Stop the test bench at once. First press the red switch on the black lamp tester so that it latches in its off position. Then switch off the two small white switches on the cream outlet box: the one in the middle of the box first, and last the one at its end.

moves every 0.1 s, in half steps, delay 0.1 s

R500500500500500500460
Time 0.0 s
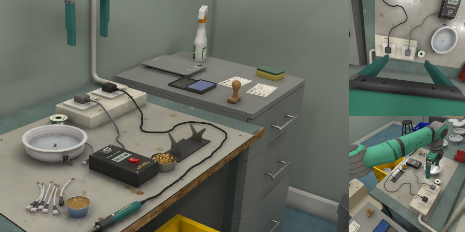C523 R444604635500600500445500417128e527532685

R508504482500500500460
R521512457500500500460
R533518433500500500460
R540524421500500500460e491504483
R541526415500500500460e488504477
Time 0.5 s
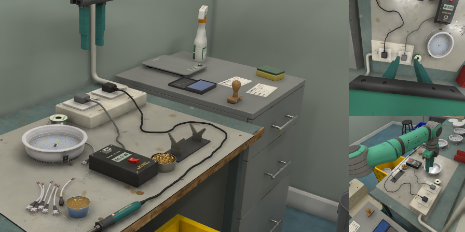C523 R450608621500600500445500417041e525533682

R542526413500500500460e487510471
R542528413e486512469
R541530415e485514466
R541532415e485516463
R541532415e485516459
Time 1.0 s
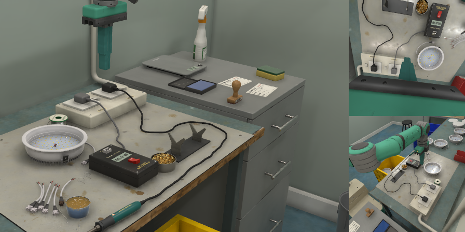C523 R462616597500600501445500417000e521536673

R540532417e484516456
R540534417e486518452
R543536416e486520450
R542536418e488522446
R539536419e489522444
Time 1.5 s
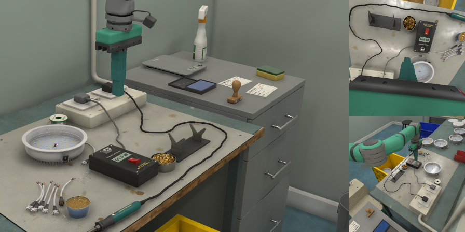C523 R473626574500600501445500417000e517541659

R539540419e491524441
R539542419e492526439
R538544420e496528437
R537544426e498528441
R532542435e499526446
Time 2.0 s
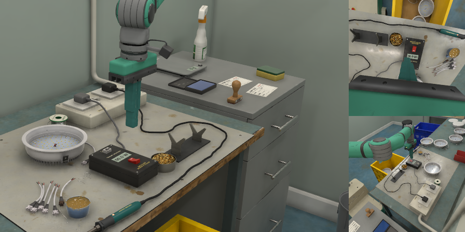C523 R484638552500600501445501417000e515548641

R522538451e501524459
R518530466e502520473
R510518483e501510487
R503508495
hold
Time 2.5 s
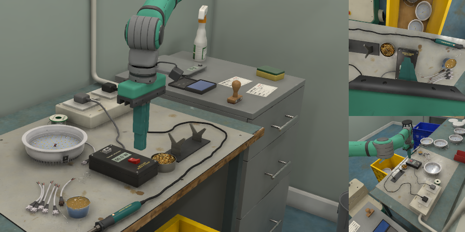C523 R488645543500600500445500417000e515553634

hold
R500526496
R501550494
R502546497
R502528501
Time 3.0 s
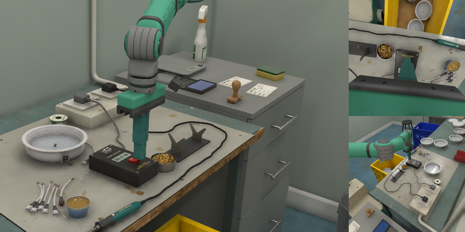C523 R488652542500600500445500417000e516558632

R499514502
hold
hold
R495478509e497480510
R492448518e494464522
R483436544e496460546
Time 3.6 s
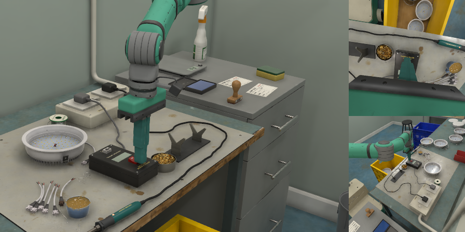C523 R488650544499600500445500417000e516554634

R475446574e499466569
R466464592e502476583
R464484600e507488583
R464496604e510494581
R465500602e514494578
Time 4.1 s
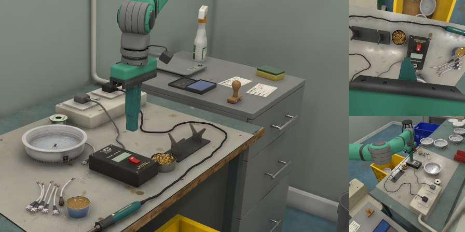C523 R480640566499600500445500417000e517549656

R465500602e516496575
R465500602e518496571
R463500601e521496566
R463500601e522498562
R463500601e523498560
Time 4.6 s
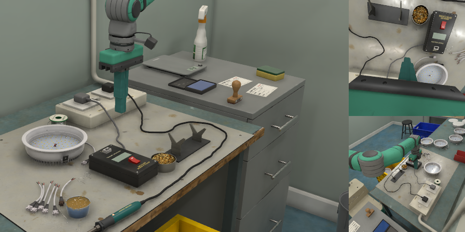C523 R470640595500600500445500417000e522548676

R462500603e523498555
R462498603e523498551
R465500602e524498547
R465502602e522500541
R464502600e520502537
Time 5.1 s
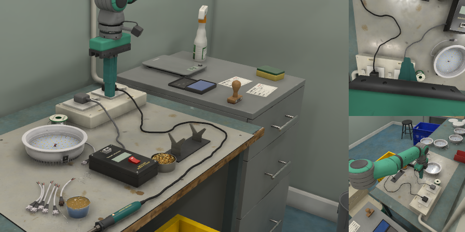C523 R460640623500600500445500416000e529548690

R466506592e518506529
R472512579e513510522
R482520554e507512511
R490524533
R498514508
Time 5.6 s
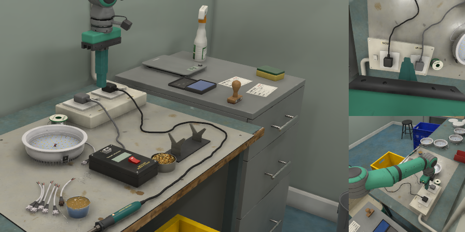C523 R452643644500600500445500417000e532551695

R501504503
R500500504
R500500507
R501504503
R498526499
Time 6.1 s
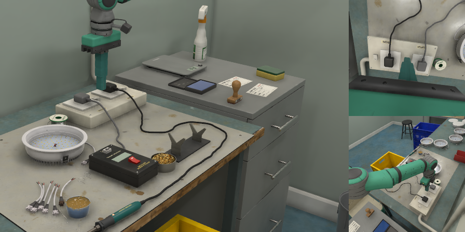C523 R452645646500600500444500417000e532551696

R498546496
R497544498
R498528499e497512493
R500514500
hold
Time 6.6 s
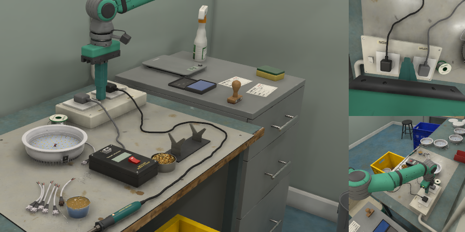C523 R452653645500600500445500417000e532556694

hold
R502480508
R509452520
R524438538e526458546
R538444557e539458560
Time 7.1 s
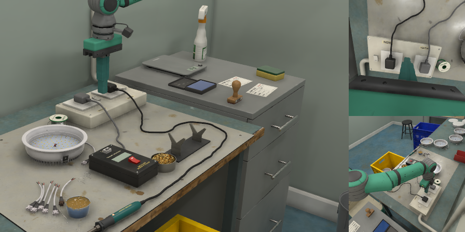C523 R455645650499600500445500417000e535551699

R548464573e551472567
R552490577e555488568
R550520576e554504558
R546542567e547518546
R530550543e529526526
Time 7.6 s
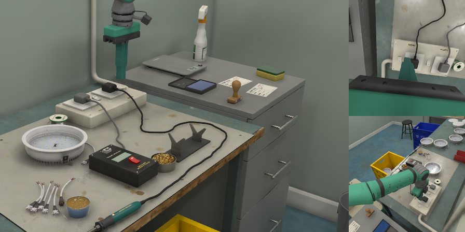C523 R468645670499600500445500416000e549549717

R515548523e511526509
R503540507
R501526503
R500514500
R499500502
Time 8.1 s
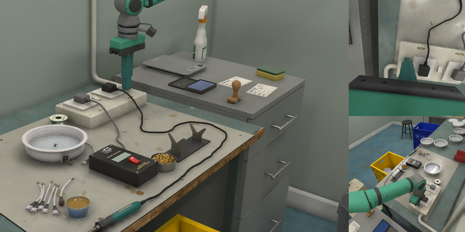C523 R470653672500600500445500417000e551554718

R499464502
R499426502e505456508
R500442500e501462505
R501480498
hold
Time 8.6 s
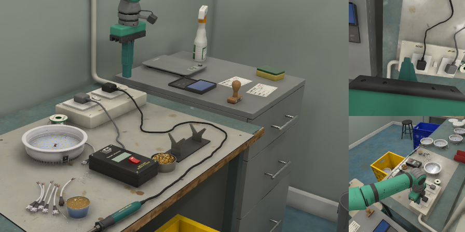C523 R470643673500600500445500417000e552547719

hold
R505462499500500500540
R514422497500500500540e512454512
R527412493498500499540e519444516
R538424490498500499540e526450518
R541442490500500500540
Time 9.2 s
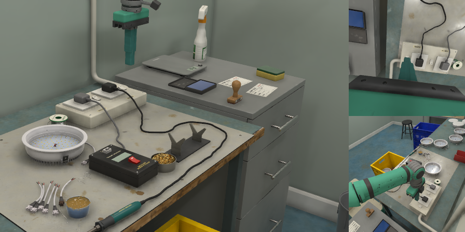C523 R474627671499600500445500417012e556536722

R538462490501500498540
R523480493499500497540
R507494500498500499540
R500500500500500500540
R500500500501500498521
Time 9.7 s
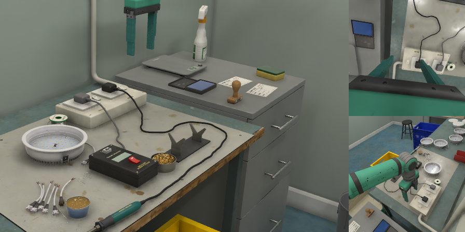C523 R481620670499600500445500417120e559533725

hold
hold
hold
hold
hold
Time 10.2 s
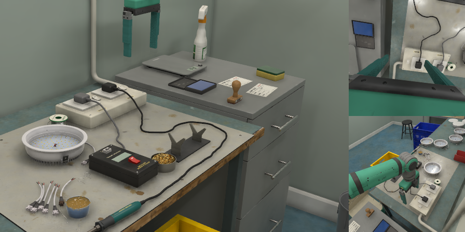C523 R481620670500600500445500417128e559533724

hold
hold
hold
hold
hold
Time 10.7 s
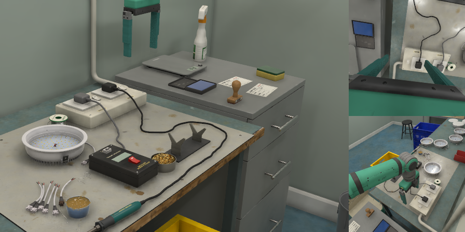C523 R481620670500600500445500417128e559533724

done
